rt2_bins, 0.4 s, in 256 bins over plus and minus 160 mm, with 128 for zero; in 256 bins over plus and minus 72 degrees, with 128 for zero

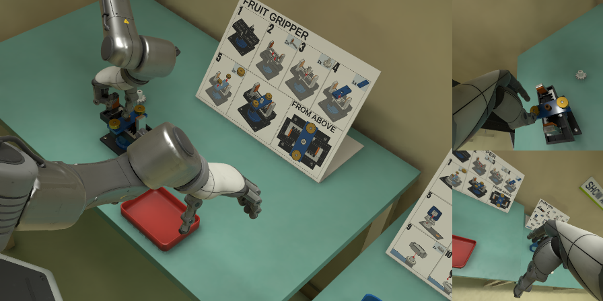R 471 -457 257, 0 0 -100, 100 0 0, 104, tips 9 -10 133, 25 112 135, 7 113 135, -11 113 131. L 455 -6 134, 0 0 -100, 55 -83 0, 17, tips 15 -27 134, 17 -73 136, 7 -47 81, -10 -44 71. Base. Camera 93 -1075 1132, 38 60 -70, 89 -45 9

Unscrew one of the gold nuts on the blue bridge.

0 128 128 128 128 128 128 0 128 128 128 128 128 128 128 128 128 128 128 128 126 128 120 128 127 125 213 128 128 128 128 128 128 128 128 128 128 128 128 128 128 128
